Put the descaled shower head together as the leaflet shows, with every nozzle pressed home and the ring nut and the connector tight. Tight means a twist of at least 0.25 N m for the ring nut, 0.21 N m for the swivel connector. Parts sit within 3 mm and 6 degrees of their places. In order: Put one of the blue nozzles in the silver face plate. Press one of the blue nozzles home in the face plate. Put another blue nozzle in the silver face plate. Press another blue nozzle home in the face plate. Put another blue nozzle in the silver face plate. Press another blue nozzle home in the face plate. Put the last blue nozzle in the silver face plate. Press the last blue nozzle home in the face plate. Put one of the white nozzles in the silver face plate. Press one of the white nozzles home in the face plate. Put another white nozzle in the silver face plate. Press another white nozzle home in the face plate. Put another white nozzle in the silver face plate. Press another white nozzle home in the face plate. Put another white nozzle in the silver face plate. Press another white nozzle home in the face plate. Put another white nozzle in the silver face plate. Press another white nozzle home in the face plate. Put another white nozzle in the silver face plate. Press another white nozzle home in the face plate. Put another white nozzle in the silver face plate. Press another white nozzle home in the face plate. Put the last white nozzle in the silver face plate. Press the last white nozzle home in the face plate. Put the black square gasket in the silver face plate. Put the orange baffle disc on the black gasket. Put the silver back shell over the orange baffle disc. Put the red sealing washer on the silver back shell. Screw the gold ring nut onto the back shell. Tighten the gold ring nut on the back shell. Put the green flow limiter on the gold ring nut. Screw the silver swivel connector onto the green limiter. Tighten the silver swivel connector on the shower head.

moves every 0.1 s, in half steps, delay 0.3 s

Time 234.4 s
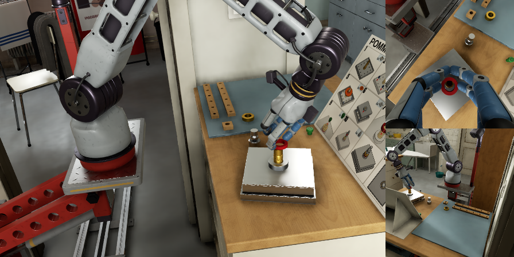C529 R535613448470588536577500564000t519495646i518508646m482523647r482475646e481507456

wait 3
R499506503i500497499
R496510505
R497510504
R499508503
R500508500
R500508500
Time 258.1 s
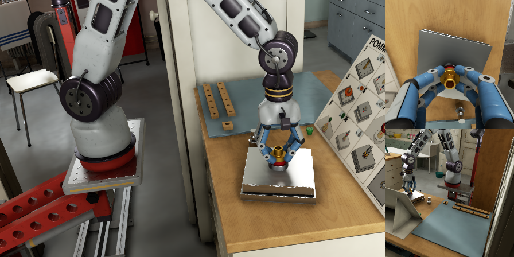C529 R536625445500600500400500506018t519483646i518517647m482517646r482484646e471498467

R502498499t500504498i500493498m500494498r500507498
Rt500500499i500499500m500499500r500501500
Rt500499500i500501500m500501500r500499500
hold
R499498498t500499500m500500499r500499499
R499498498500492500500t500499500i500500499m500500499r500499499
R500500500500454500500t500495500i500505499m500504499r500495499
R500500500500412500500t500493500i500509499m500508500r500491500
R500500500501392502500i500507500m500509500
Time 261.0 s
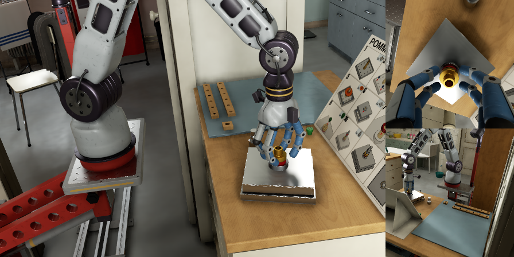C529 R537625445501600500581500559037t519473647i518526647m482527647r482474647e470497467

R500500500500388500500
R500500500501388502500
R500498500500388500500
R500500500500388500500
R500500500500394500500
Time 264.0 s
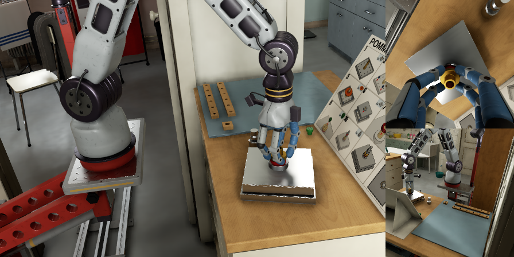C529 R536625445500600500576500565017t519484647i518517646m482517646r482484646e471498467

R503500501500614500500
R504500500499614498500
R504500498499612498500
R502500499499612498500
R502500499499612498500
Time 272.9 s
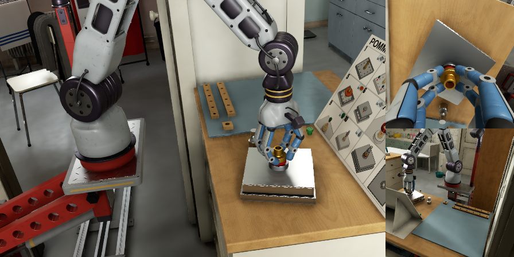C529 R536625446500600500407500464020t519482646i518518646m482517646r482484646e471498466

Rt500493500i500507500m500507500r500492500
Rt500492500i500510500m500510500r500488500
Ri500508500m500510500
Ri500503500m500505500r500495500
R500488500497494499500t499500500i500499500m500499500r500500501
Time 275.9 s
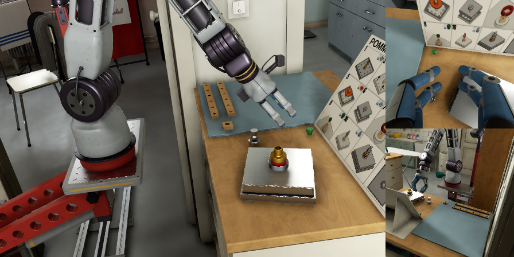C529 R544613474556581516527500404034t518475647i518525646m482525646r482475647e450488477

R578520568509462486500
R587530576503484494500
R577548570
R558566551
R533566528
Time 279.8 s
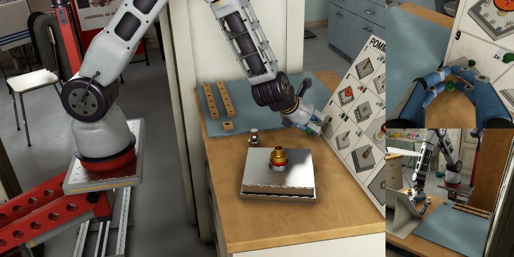C529 R570637498555570546564500423000t519495647i518510647m482518646r482483646e491511474

Rt500501499i500496499m500498500r500502500
Rt500502499i500495498m500497499r500503499
Rt500503499i500494498m500496499r500504499
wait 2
R500498500
R500492500i500494498
R500486500
R499480498
R493472486500498500500t500503498i500495498
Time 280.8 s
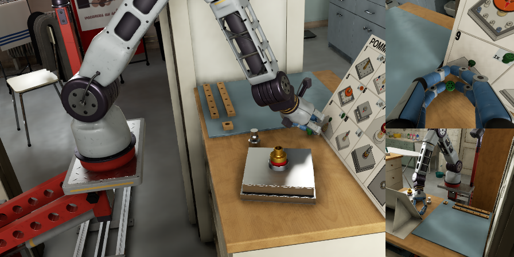C529 R570637498555570546564500423000t519495647i518507647m482517646r482484646e491510474

R483462468500494500500
R468456442500480500500
R453454418500464500500
R445454402500448500500
R442458397500438500500
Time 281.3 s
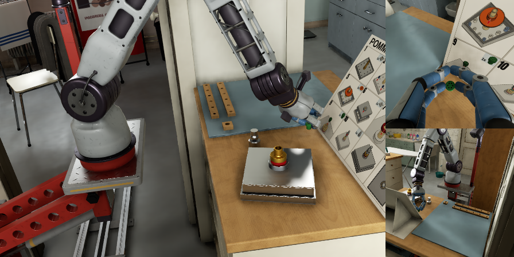C529 R568629493553569548567500426000t519495646i518507647m482517646r482484646e485506472

R441460395501434502500
R441458395501432502500i500496498
R441458395499436503500t500503499
R443460399499444503500
R448470410501456502500
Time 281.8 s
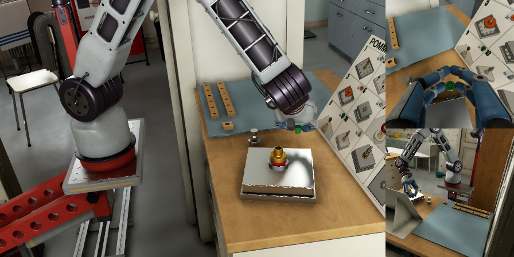C529 R552617468524569568595499468000t519495646i518507647m482517646r482484646e478505456

R458482423501470502500t500502498
R470500446501484502500
R481514467
R491514487
R497506495500498500500t500503499
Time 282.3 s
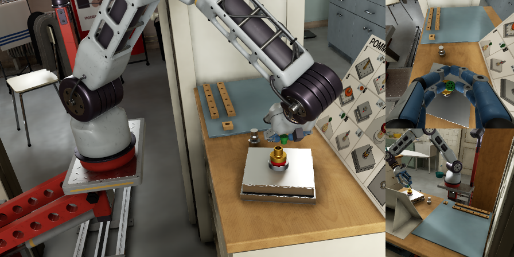C529 R538609444495570572600500507000t519494646i518507646m482517646r482484646e478510444

hold
hold
hold
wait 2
R499500516
R500500530
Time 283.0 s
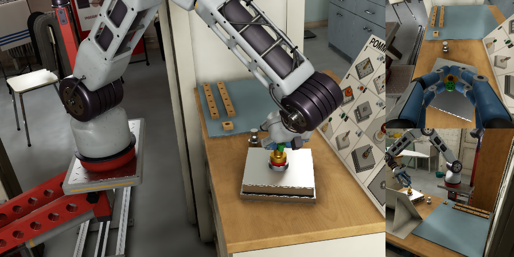C529 R536611442494569572600500509000t519494646i518507646m482517646r482484646e479512441

R500502530
R499502521
R499504512
R499504503i500497498
R500506500t500502499
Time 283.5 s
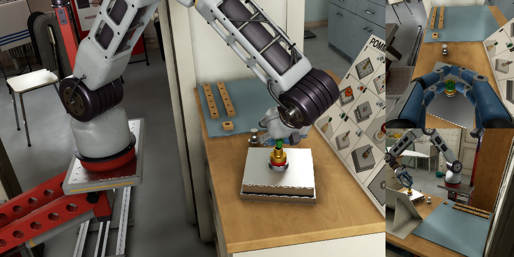C529 R536611446494569572600500509000t519494646i518507646m482517646r482484646e478510443

R500506500
R500508500
R500508500
R500510500
R500510500
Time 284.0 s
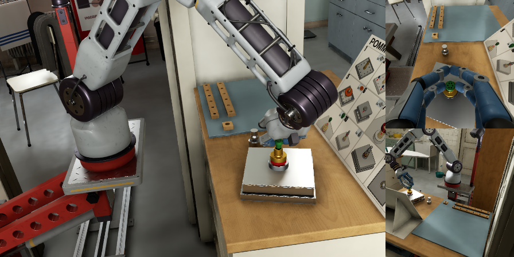C529 R536613447494569572600500509000t519494646i518507646m482517646r482484646e479510443

R500510500
R500508500
hold
hold
hold
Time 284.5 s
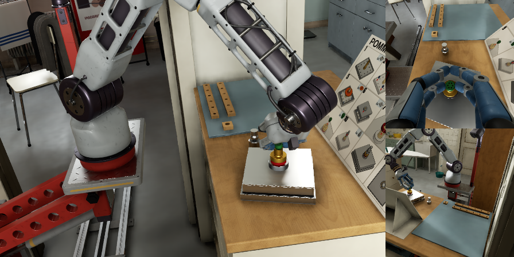C529 R536615447494569572600500509000t519494646i518507646m482517646r482484646e480512443

hold
R500498500t500498500i500501500m500499500r500501500
Rt500488501i500511501m500504500r500496500
Rt500481500i500518501m500507500r500492500
Rt500483500i500517500m500507500r500492500
Rt500491500i500510500
hold
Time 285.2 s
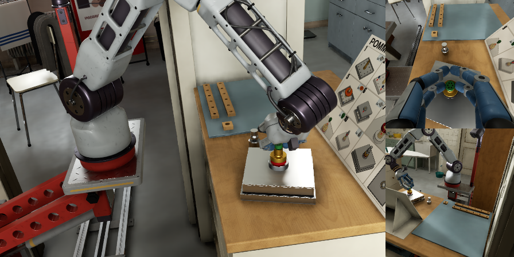C529 R536615447494569572600500509003t519490646i518510646m482518646r482483646e480512443

hold
R500498500
R500494500t500501500i500499500
R500490500
R500488500
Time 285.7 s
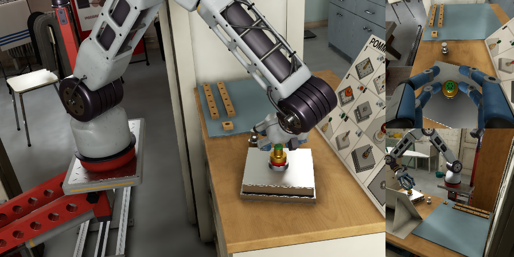C529 R536615447494569572600500509036t518474647i518526646m482525646r482475646e480512443

R500492500
hold
hold
R495494525496494500500i500501500r500499500
R488492556490484498500
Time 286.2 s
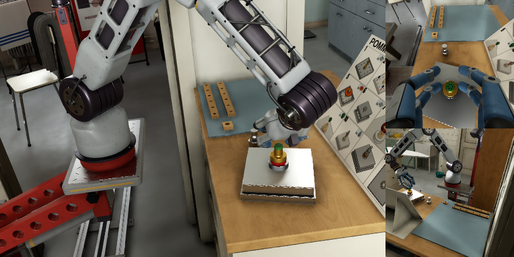C529 R536613447494569572600500509034t518475646i518525646m482525646r482475646e479511443

R481498589479462495500
R476510605469442492500
R472514611463432485500
R471518605465430480500
R473524600469438480500
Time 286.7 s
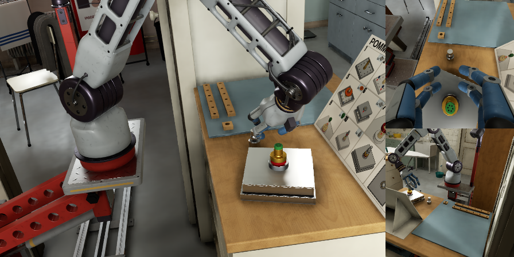C529 R533613461482577561596500528035t518475646i518526646m482525646r482474646e478506452

R476530592476448481500
R481534564486468487500
R489534535495486494500
R498522513
hold
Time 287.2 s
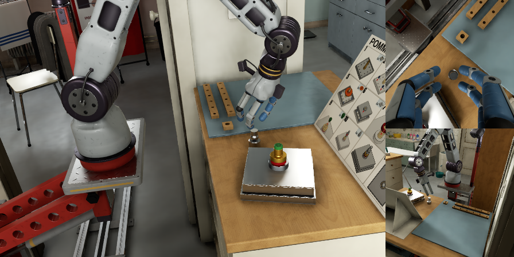C529 R525620487473593524567500575035t518475646i518526646m482525646r482474646e473498477

R500500500
hold
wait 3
R500512500
R500524500
R500528500
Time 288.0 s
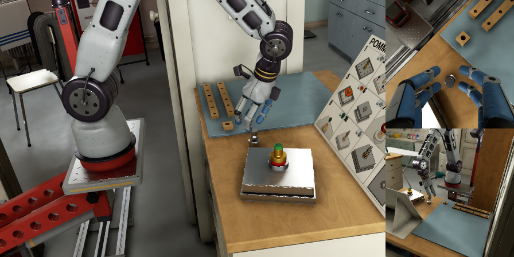C529 R524624489474594522564500576035t518475646i518526646m482525646r482474646e474498480

R500522500
R500514500
hold
hold
hold
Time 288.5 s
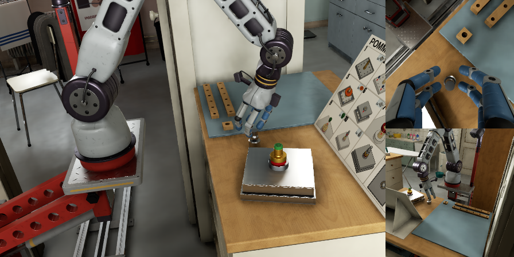C529 R524629489474594522565500576035t518475646i518526646m482525646r482474646e477500479

Rt500503500i500497500m500497500r500503500
R500502500t500505500i500495500m500496500r500505500
Rm500496500
Rt500505500i500495500m500496500r500504500
Rt500505500i500495500m500496500r500504500
Rt500505500i500495500m500496500r500504500
Rt500505500i500495500m500496500r500504500
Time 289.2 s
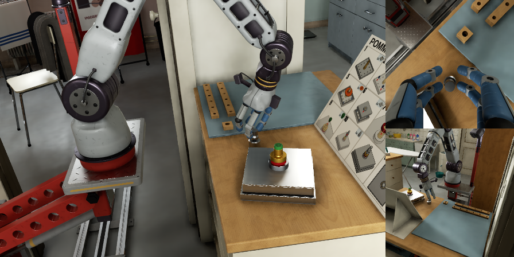C529 R524630489474594522565500576027t518479646i518522646m482522646r482478646e478500479

Rt500505500i500495500m500496500r500505500
Rt500505500i500495500m500499500r500499500
Rt500505500i500495500m500501500r500499500
Rt500505500i500495500
Rt500505500i500495500
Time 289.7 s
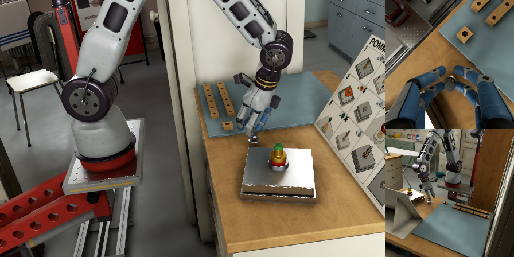C529 R524630489474594522565500576012t519487646i518515647m482517647r482483647e478500479

Rt500504500i500495500
Ri500495500
Rt500504498i500494497m500493498r500507498
Rt500502500i500497499m500498500r500502500
Rt500501500i500498499m500499500r500501500
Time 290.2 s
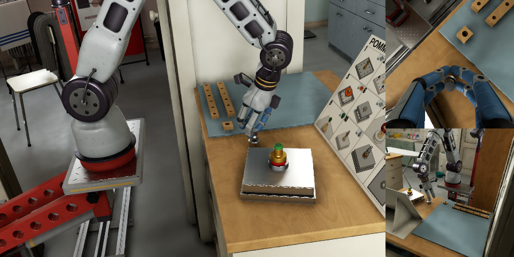C529 R524630489474594522565500576000t519494647i518508647m482518647r482481647e478500479

Rt500504498i500493497m500495498r500505498
Ri500493497m500495498
Rt500505498i500492497m500495498r500506498
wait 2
R500496500t500504498
R499490498i500493498
R499468489500496500500
R498446474500488500500t500503498i500494497
R495432439500470500500i500494497
R492430407500452500500
R490432386501440502500
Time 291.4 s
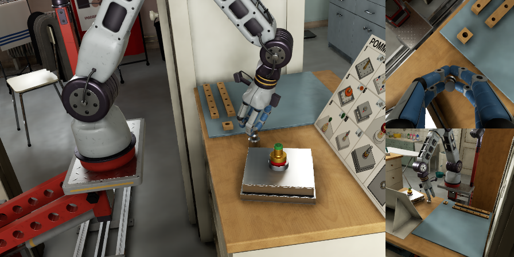C529 R524627488474594522564500577000t519495647i518507647m482517646r482483646e476499479

R490438381499436503500i500495498
R491446387498444501500
R492454403498456501500
R494468424498474501500
R496484448t500503499
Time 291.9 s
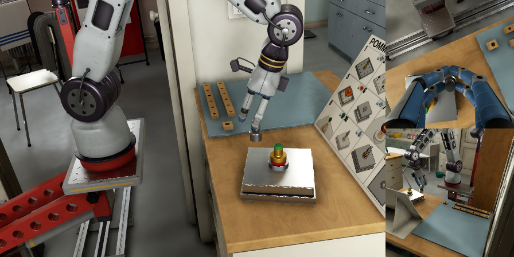C529 R522610464467594509525499597000t519494646i518506647m482517646r482483646e468495473

R497494472500496500500i500496498
R500498491500498500500
Rt500503498
hold
hold
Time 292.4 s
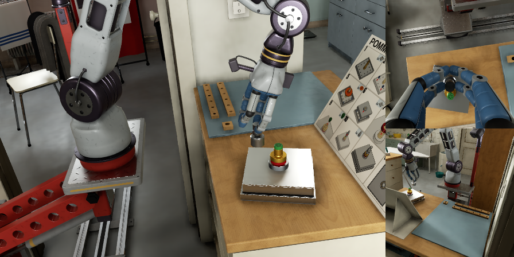C529 R520602446466594502504499600000t519494647i518506647m482517646r482483646e465494469

hold
hold
R518500500
R538500500t500502499
R549502499
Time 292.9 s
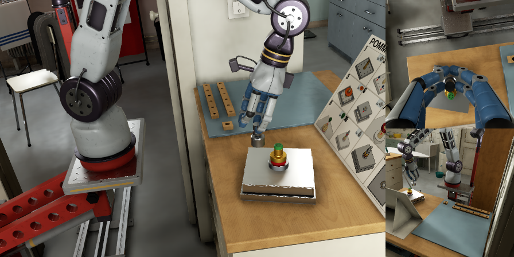C529 R520602446466594502504500600000t519494646i518507647m482517646r482483646e465494469

R546500498
R536500499
R523500501
R512502501
R504506500
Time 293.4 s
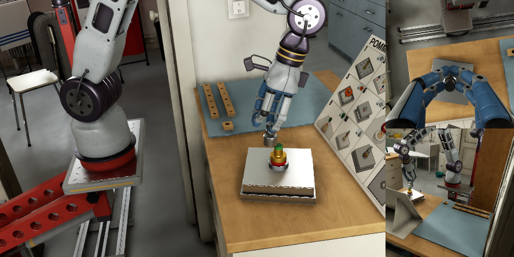C529 R529602446466594502504500600000t519493646i518506646m482517646r482483646e472498468

R499506498
R499506498
R500506500i500497498
R500506500
R500504500
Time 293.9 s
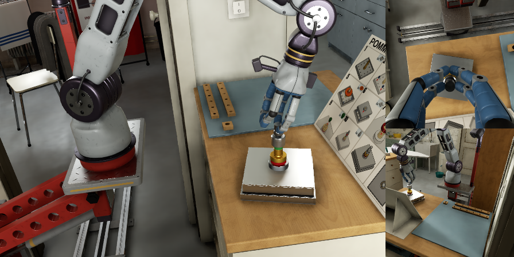C529 R533604446466594502504500600000t519493646i518506646m482517646r482483646e474500468

hold
hold
hold
R500502500
R500506500
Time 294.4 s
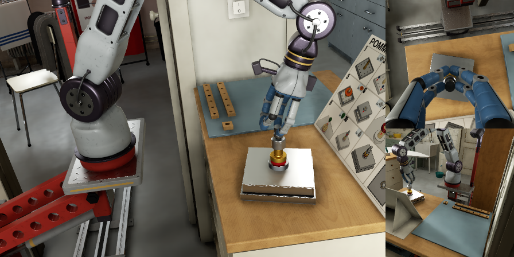C529 R533605446466594502504500600000t519494646i518507646m482517646r482483646e475500467

R500508500
R500506500
R498504501
hold
hold
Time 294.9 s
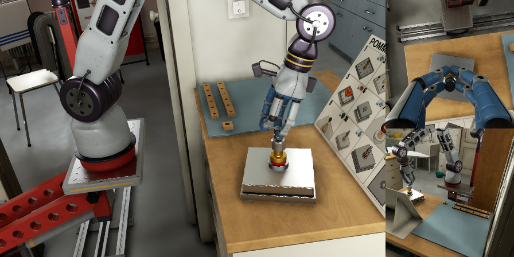C529 R533606446466594502504500600000t519494646i518507646m482517646r482483646e475500467

hold
R500504500
R500508500i500496499
hold
hold
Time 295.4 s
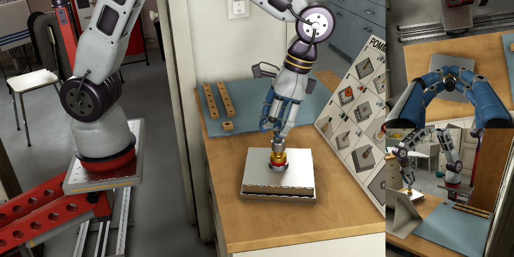C529 R532607446466594502504500600000t519494646i518507646m482517646r482483646e475500467

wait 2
R500498500t500496499i500503499m500498499r500502499
Rt500486501i500514501m500504500r500496500
Rt500480500i500521501m500508500r500492500
Rm500509500r500492500
R503502501499498498500t500492500m500506500
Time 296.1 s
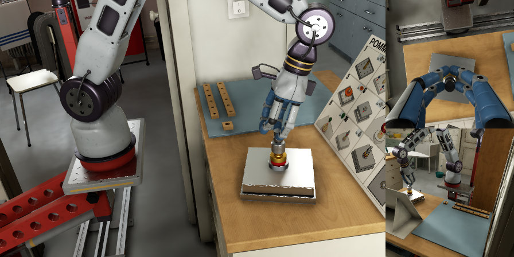C529 R532608446466594502504500600000t519493646i518507646m482517646r482483646e476500467

R509506500500484487500i500503499r500498500
R513512500500468475500
R513514500502460470500t500501500i500499500
R509518500506460468500
R504522498508460469500
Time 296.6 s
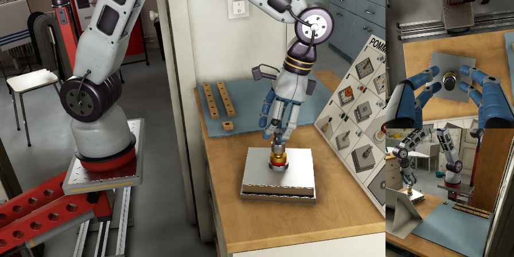C529 R533608446470595500499500600038t518473646i518527647m482526646r482475646e475500468

R501528497509464473500t500501500i500499500
R500532500505480484500
R500530500
R500520500
R500506500500500500500
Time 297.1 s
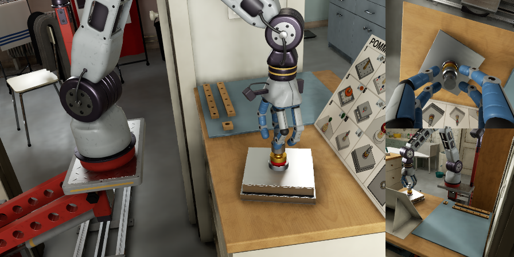C529 R536614445497600499464500593036t518474646i518526647m482526646r482475646e466495469

hold
hold
R500502500t500503500i500496500m500497500r500503500
Rt500505500i500495500m500496500r500505500
R500502500i500495500
Rt500504500i500495500m500496500r500505500
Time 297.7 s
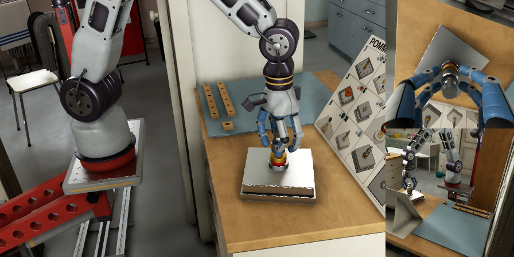C529 R536618445500600500462500592035t518475646i518526647m482526646r482475646e467496468

Rt500504500i500495500m500496500r500505500
Rt500504500i500495500m500496500r500505500
Rt500504500i500494500m500496500r500505500
Rt500504500i500494500m500496500r500505500
Rt500504500i500494499m500496500r500505500
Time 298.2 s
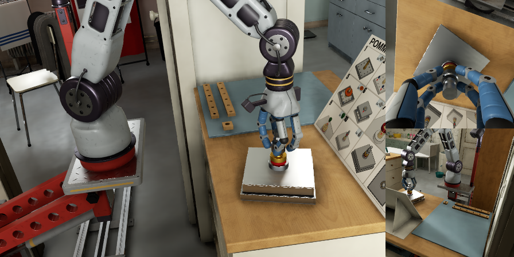C529 R536619445500600500462500592020t518482646i518518647m482520646r482482646e467496468

Rt500505500i500500499m500496500r500505500
Rt500499500m500496500r500505500
R500500500500506500500m500496501r500506500
R500500500500544500500m500501500r500507499
R500500500499584498500r500508499
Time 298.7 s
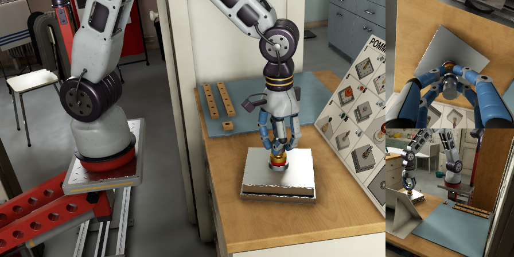C529 R536619445500600500462500592012t519487647i518515647m482514646r482487647e467496468

R500502500499604498500t500504499i500495499m500495498r500506497
R498502501500608500500t500508497i500490496m500489496r500509495
R498502501500608500500t500510496i500486494m500485494r500513492
R498500501500608500500i500487495m500489496
R498500501500608500500m500493498r500511495
